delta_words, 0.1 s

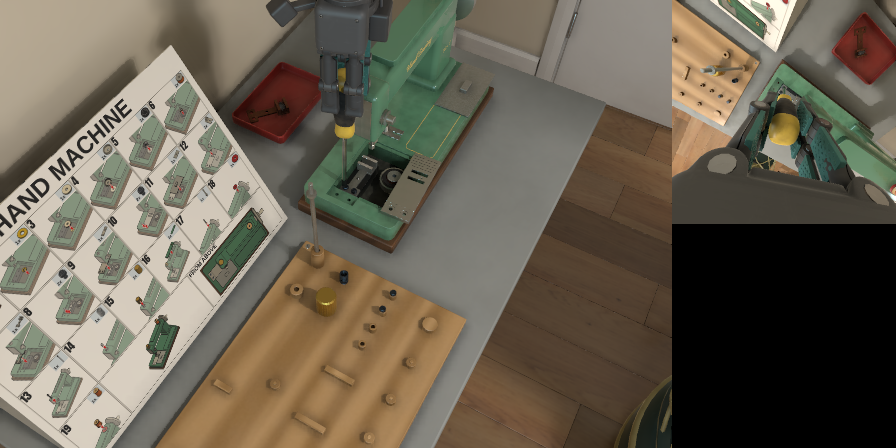R 7 610 624, 0 100 -2, 20 2 98, 27. Base. Camera 840, -1 82 57, 100 1 0

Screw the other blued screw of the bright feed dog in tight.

R right 2 down 2 away 1 cw 22 close 27 B500500500
